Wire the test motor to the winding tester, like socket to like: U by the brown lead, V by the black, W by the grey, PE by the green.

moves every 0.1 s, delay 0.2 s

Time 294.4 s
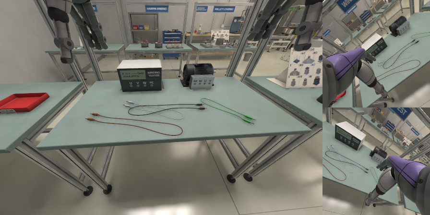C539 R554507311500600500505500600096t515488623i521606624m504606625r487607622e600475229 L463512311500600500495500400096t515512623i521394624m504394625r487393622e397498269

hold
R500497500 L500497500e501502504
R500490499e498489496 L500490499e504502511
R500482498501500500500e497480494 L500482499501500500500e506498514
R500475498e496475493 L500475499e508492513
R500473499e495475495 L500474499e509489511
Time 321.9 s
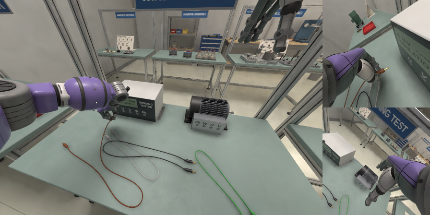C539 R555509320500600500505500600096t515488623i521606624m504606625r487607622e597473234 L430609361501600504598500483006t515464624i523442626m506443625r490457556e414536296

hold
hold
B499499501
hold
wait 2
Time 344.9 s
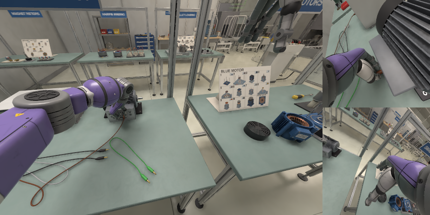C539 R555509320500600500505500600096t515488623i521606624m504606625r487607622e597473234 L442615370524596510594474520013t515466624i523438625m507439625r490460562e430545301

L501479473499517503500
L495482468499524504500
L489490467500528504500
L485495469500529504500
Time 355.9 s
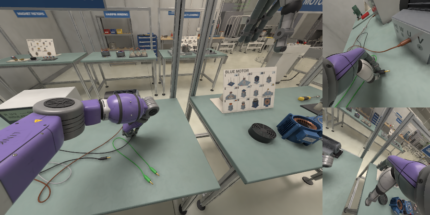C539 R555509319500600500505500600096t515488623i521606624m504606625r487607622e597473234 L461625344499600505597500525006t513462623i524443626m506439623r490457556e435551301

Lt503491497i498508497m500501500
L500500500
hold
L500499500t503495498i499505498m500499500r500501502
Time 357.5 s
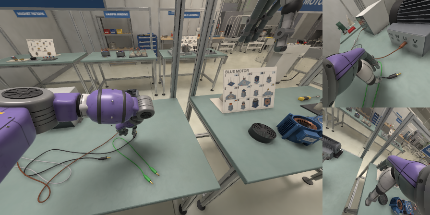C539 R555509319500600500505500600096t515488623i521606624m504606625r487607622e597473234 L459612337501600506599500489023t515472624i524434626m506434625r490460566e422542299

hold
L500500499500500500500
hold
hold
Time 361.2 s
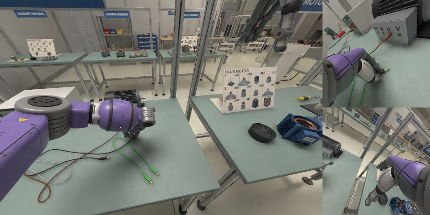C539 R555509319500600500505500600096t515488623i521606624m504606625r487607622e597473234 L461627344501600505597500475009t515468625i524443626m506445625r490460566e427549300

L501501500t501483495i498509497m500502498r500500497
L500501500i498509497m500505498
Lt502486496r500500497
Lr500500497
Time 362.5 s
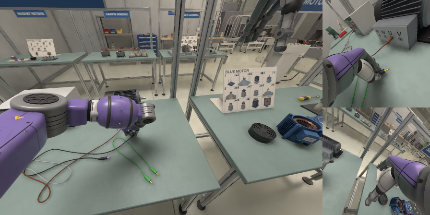C539 R555509319500600500505500600096t515488623i521606624m504606625r487607622e597473234 L462621344501600505598500479006t515465625i524444626m507444625r490459557e427546300

L500476508500477500500e517484507
L498492511500482500500i498510496r500499499e518492506
L498503510500489500500
L499502505500496500500
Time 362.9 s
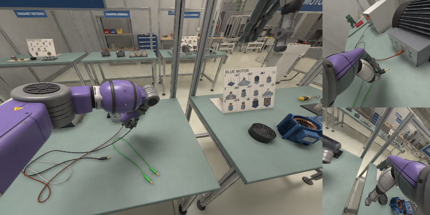C539 R555509319500600500505500600096t515488623i521606624m504606625r487607622e597473234 L462608347499600506599500514006t515465625i524444626m507444625r490458557e432540303

L500501501t502485495i498509497m499506497
hold
hold
hold
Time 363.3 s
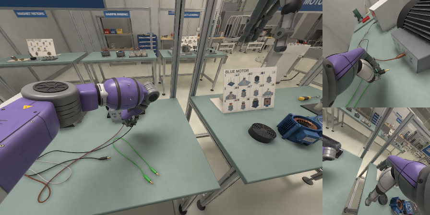C539 R555509319500600500505500600096t515488623i521606624m504606625r487607622e597473234 L461608350499600505597500524006t514465625i525445626m507444625r490457556e436540303

B500500501
B501500502
B501500503
L500500500
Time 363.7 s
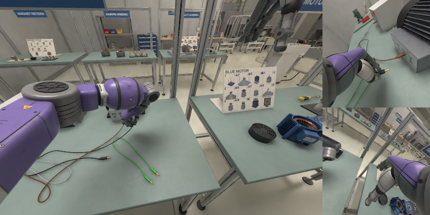C539 R555509319500600500505500600096t515488623i521606624m504606625r487607622e597473234 L461608350499600505597500524006t514465625i525445626m506444625r490457556e436541303

hold
hold
hold
hold
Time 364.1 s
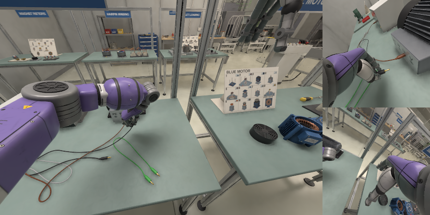C539 R555509319500600500505500600096t515488623i521606624m504606625r487607622e597473234 L461608350499600505597500524006t514465625i525445626m506444625r490457556e436541303

hold
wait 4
L498506508499498500500
L497511517499495500500t503482494i497511496m499508497
L496514521499494500500t503481493m499508496
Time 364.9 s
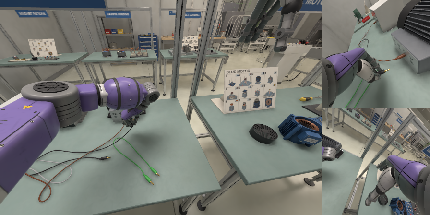C539 R555509319500600500505500600096t515488623i521606624m504606625r487607622e597473234 L461609350499600505597500524006t514465625i525445626m506444625r490457556e436541303

L496514524499494500500
L496511522m500508496
L497508518
L498504510
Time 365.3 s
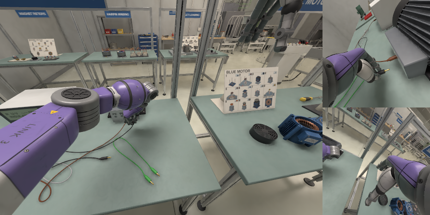C539 R555509319500600500505500600096t515488623i521606624m504606625r487607622e597473234 L460615359499600502595500532005t514465624i525445626m506444625r490457556e447545304

hold
hold
hold
L500499505
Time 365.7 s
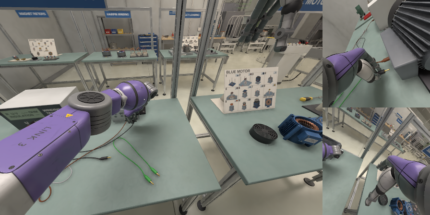C539 R555509319500600500505500600096t515488623i521606624m504606625r487607622e597473234 L459616363499600503595500532005t514465624i525445626m506444625r490457556e455548304

L499499509
L500500510
L499500507e539509492
Le528507493
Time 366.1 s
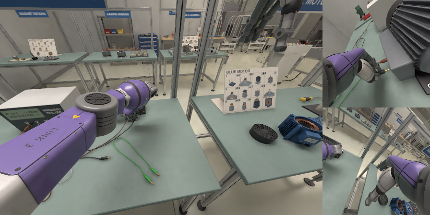C539 R555509319500600500505500600096t515488623i521606624m504606625r487607622e597473234 L458616366499600503595500532005t514465624i525445626m506444625r490457556e459549304

L500500500e516504496
Le507502498
hold
hold
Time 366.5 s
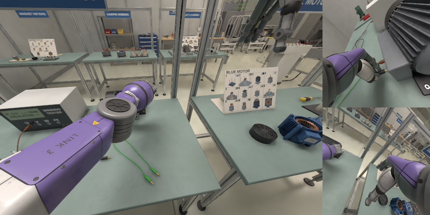C539 R555509319500600500505500600096t515488623i521606624m504606625r487607622e597473234 L458616367499600503595500532005t514465624i525445626m506444625r490457556e471552301

hold
Lt503478492i497513495m499510495
L500500501t503477491e491498503
Li496513495e490497503
L499499500
hold
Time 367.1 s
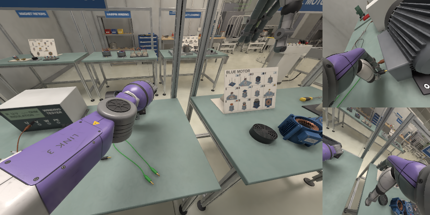C539 R555509319500600500505500600096t515488623i521606624m504606625r487607622e597473234 L458616367499600503595500532005t514465624i525445626m506444625r490457556e470551301

hold
Lt504474489i497515494m499512494
Lt505471488i497516493m499513493
hold
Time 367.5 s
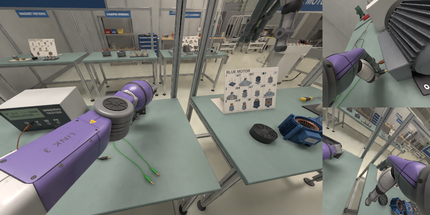C539 R555509319500600500505500600096t515488623i521606624m504606625r487607622e597473234 L458615367499600503595500532005t513464624i524445626m506444625r490457556e469551302

L500500501t505471487
Li495515493m500514493
hold
L500500500
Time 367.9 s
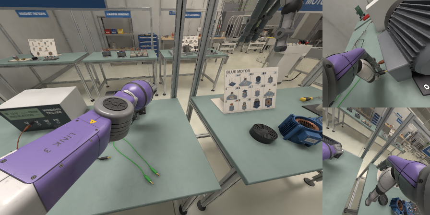C539 R555509319500600500505500600096t515488623i521606624m504606625r487607622e597473234 L458615367499600503595500532004t513464624i526446626m506444625r490457556e469551302

hold
Lt504480491i497509496
hold
hold
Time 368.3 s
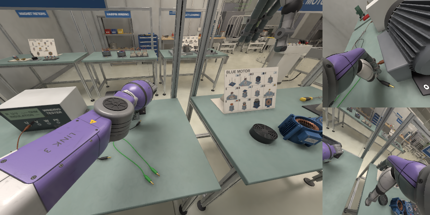C539 R555509319500600500505500600096t515488623i521606624m504606625r487607622e597473234 L458615367499600503595500532000t514455621i524452623m509448624r490457556e469551302

L500499500t504480490i496509496e494498502
L500498500t503486493i497505497m497507496r500501501e490496503
L500497500t502501499i500495500m498498499r500501505e491496502
L500497500t501514502i501486501m498489501r500504507e491496502
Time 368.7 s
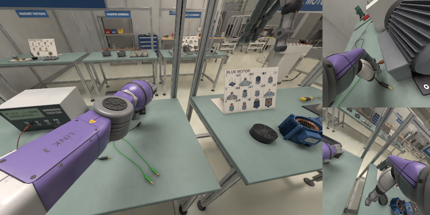C539 R555509319500600500505500600096t515488623i521606624m504606625r487607622e597473234 L458615367499600503595500532000t514455622i524452624m509448624r490457556e468551302

L500493498t501517503i502485502m499487502r500503507e480491504
L501488496500501500500i500487502r500501506e471485505
L501488493501507500500t500507501e461481505
L501491489500514500500m500499500
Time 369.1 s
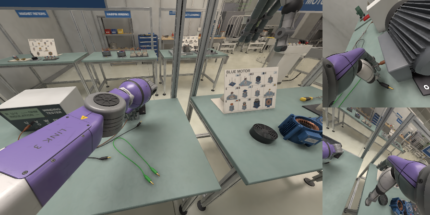C539 R555509319500600500505500600096t515488623i521606624m504606625r487607622e596473234 L458613367499600503595500532011t515465623i524441625m507439625r490460562e462548303

L501492487500519500500
L502493486500524499500
L503495485500528499500
L504499485500529500500
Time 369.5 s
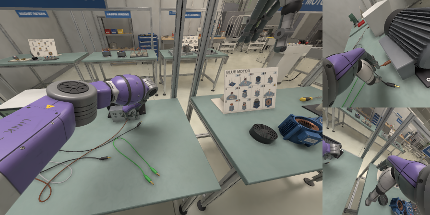C539 R555509319500600500505500600096t515488623i521606624m504606625r487607622e597473234 L459609363498600505599501514023t515472624i524434626m506434625r490460566e444540305

L504504489500526500500
L503508497500520499500
L502509503499514499500
L501506503499508500500
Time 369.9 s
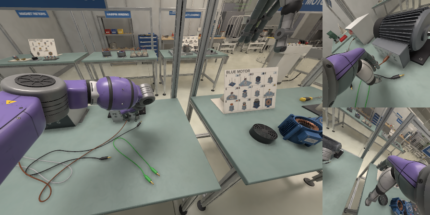C539 R555509319500600500505500600096t515488623i521606624m504606625r487607622e597473234 L460608357501600506596501472023t515472624i524434626m506434625r490460566e430536302

L500503502500503500500
hold
hold
hold
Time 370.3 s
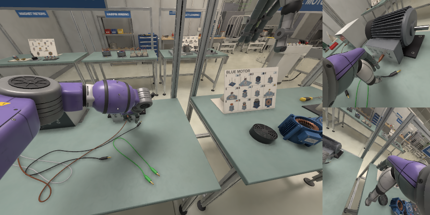C539 R555509319500600500505500600096t515488623i521606624m504606625r487607622e597473234 L461611358502600505591500459023t515472624i524434626m506434625r490460566e427537301

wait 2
L503510507500501500500
L506520514
L507526516500501500500
L506527515
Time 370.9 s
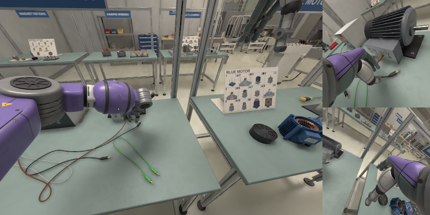C539 R555509319500600500505500600096t515488623i521606624m504606625r487607622e597473234 L461613359502600505591500458023t515472624i524434626m506434625r490460566e429538302

L503524509
L501518503
L500511500
L500506500
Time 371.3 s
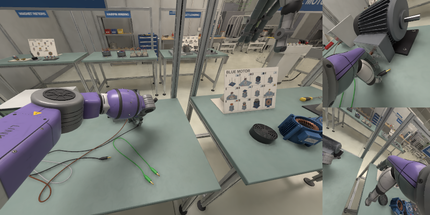C539 R555509319500600500505500600096t515488623i521606624m504606625r487607622e596473234 L463624365502600504591500458023t515472624i524434626m506434625r490460566e436546303

hold
hold
hold
hold
hold
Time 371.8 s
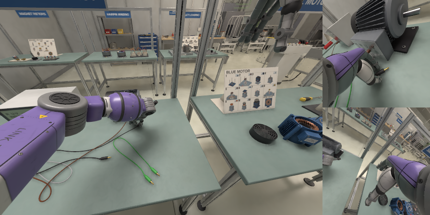C539 R555509319500600500505500600096t515488623i521606624m504606625r487607622e597473234 L463627365502600505591500457023t515472624i524434626m506435625r490460566e437548303

Lt500495500i500506499m500504500
hold
Lt500495500i500506500m500505500
Lt500496500i500504500m500504500
Lt500496500i500504500m500504500
L500502500t500496500i500505500m500504500
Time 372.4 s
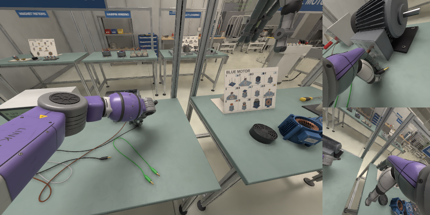C539 R555509319500600500505500600096t515488623i521606624m504606625r487607622e597473234 L464627365502600505590500457013t515467624i524440625m506439625r490460566e437548303

Lt500501500i499500500m500504501
L500501500m500504501
Lt500496499i499503499m500500499
Lt501489497i500506498m500501498r500500499
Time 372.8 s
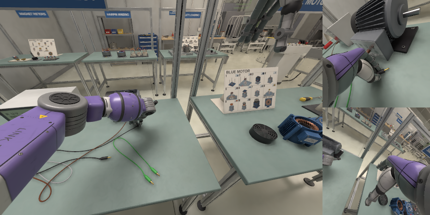C539 R555509319500600500505500600096t515488623i521606624m504606625r487607622e597473234 L464627365502600505590500457009t515467625i524442626m506443625r490460566e437548303

Lt501484496i499508498m500502498r500500497
Lt501485495m500505498
Li498508498r500500497
Lt502487496r500500497
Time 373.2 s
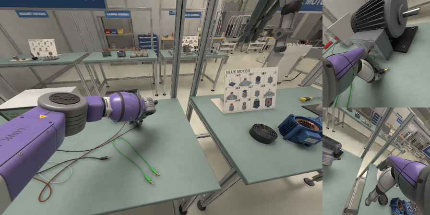C539 R555509319500600500505500600096t515488623i521606624m504606625r487607622e597473234 L464627365503600505590500457007t515465624i524443626m507443625r490460564e437548303

hold
Li499508497r500500497
hold
L499496500m499505498r500499497
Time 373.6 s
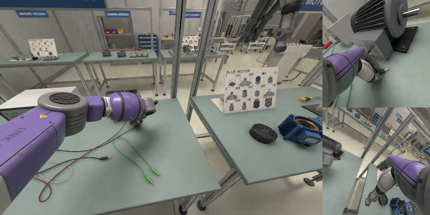C539 R555509319500600500505500600096t515488623i521606624m504606625r487607622e597473234 L464627365503600505590500457006t515465624i524443626m507443625r490460561e437548303

L500487500
L500476500500497500500
L499467498500490500500t502486495r500499498
L497463493500484500500
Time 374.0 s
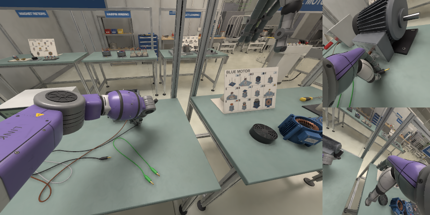C539 R555509319500600500505500600096t515488623i521606624m504606625r487607622e597473234 L464623365502600505591500458006t515465624i524443626m506443625r490459558e437547303

L493465485500480501500e496482501
L488475475499477501500e491486499
L485487468499475500500e485495496
L483496465499477500500e481501495
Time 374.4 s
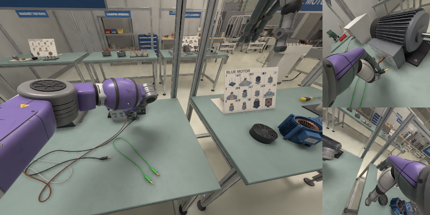C539 R555509319500600500505500600096t515488623i521606624m504606625r487607622e597473234 L461608360501600506598500482006t514464624i524443626m506443625r490458556e435539303

L483503465499479500500e480503494
L486506470499483500500e485498495
L488506475499488500500e487496495
L492505483499493501500e490499496
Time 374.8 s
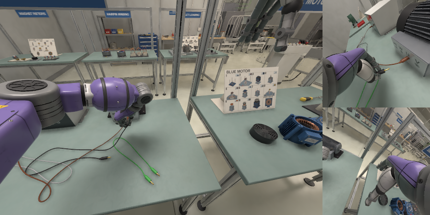C539 R555509319500600500505500600096t515488623i521606624m504606625r487607622e597473234 L454607345500600506599500515006t514464624i524443626m506443625r490458556e427538301

L496503492e497501499
hold
hold
hold
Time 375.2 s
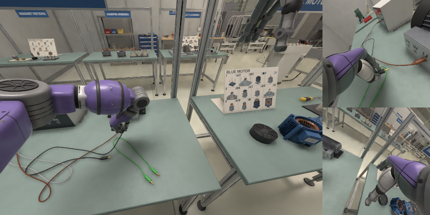C539 R555509319500600500505500600096t515488623i521606624m504606625r487607622e597474234 L451608339498600505597501524006t514464624i524443626m506443625r490458556e423538300

hold
B501499500
B507495499
B516487499
L502501502 B524481498
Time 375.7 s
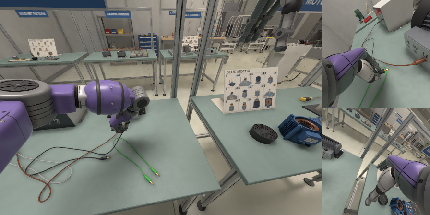C539 R555509319500600500505500600096t515488623i521606624m504606625r487607622e597473234 L452608339498600505597501524006t514464624i524443626m506443625r490458556e423538300

B524481498
B517487499
hold
hold
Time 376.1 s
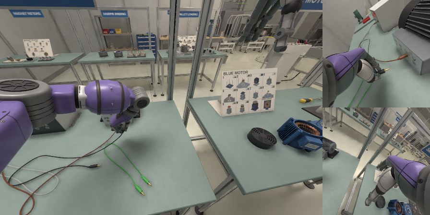C539 R555509319500600500505500600096t515488623i521606624m504606625r487607622e595473232 L451609339498600504597501524006t514464624i524443626m506443625r490458556e421537297

L497499497501500499500
hold
hold
L501500501
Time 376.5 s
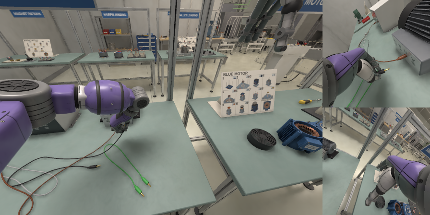C539 R555509319500600501505499600096t515488623i521606624m504606625r487607622e597474234 L452608340499600505597500524006t514464624i524443626m506443625r490458556e423538300

hold
hold
hold
hold
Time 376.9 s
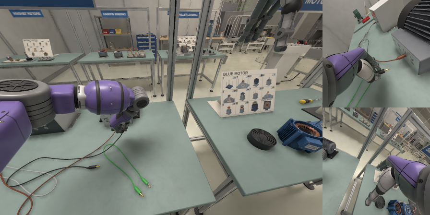C539 R555509319500600500505500600096t515488623i521606624m504606625r487607622e597473234 L452608339499600505597500524006t514464624i524443626m506443625r490458556e423538300

hold
hold
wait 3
L499505508500498500500t502484495i498509497m500507497r500499500
L498511517499497500500t502483494i498510496
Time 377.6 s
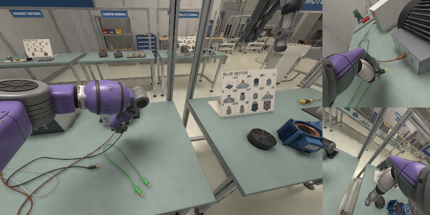C539 R555509319500600500505500600096t515488623i521606624m504606625r487607622e597473234 L451608339499600505597500524006t514464624i524443626m506443625r490458556e422538300

L498514523499496500500t502482494
L498514524499496499500m499508496
L497511521
L497507517
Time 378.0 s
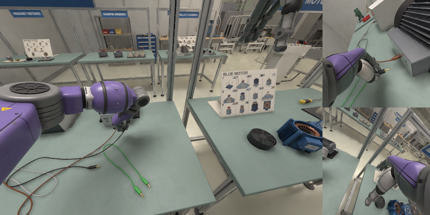C539 R555509319500600500505500600096t515488623i521606624m504606625r487607622e597473234 L451612346498600504596500528006t514464624i525444626m507443625r490457556e427541301

L499503510
hold
hold
hold
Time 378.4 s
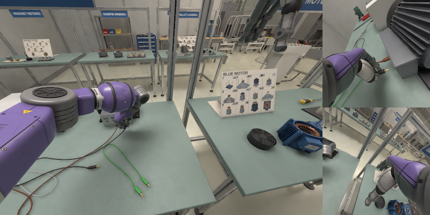C539 R555509319500600500505500600096t515488623i521606624m504606625r487607622e597473234 L450616353499600503595500530006t514464624i525444626m507443625r490457556e433544302

L499500505500497501500
L499500509499495501500
L499500508499496500500
L499500506
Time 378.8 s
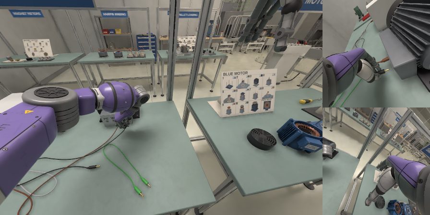C539 R555509319500600500505500600096t515488623i521606624m504606625r487607622e597473234 L450616354499600503595500531006t514464624i525444626m507443625r490457556e435544303

L499499506
L499499505
L499500504
L499500504
